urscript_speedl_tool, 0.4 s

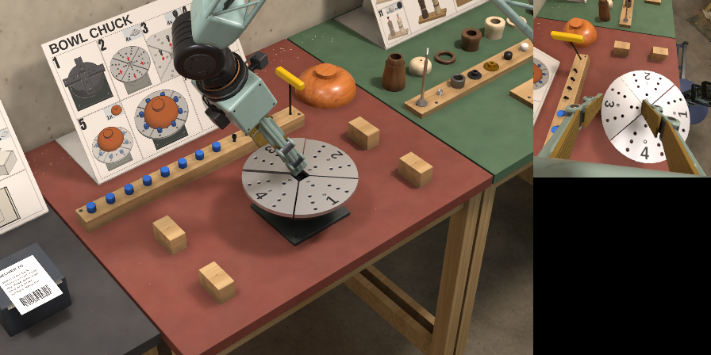R -5 1074 1321, 37 89 28, 61 0 -79, 95. Camera 1192, -2 65 76, 100 3 0

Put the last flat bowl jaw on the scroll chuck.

speedl(in_tool([-0.004, 0.000, 0.008, 0.00, 0.00, 0.00]), a=5)
rq_move(131)
